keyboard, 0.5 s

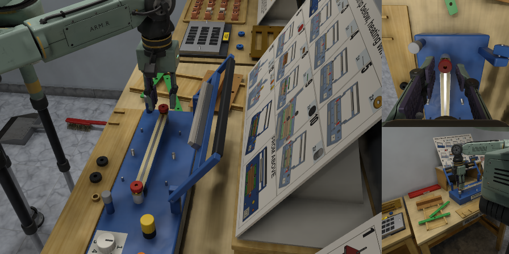R -86 533 740, -1 100 0, 99 1 -16, 35. Base. Camera 660, -2 64 77, 100 4 0

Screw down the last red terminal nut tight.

> d1 f4
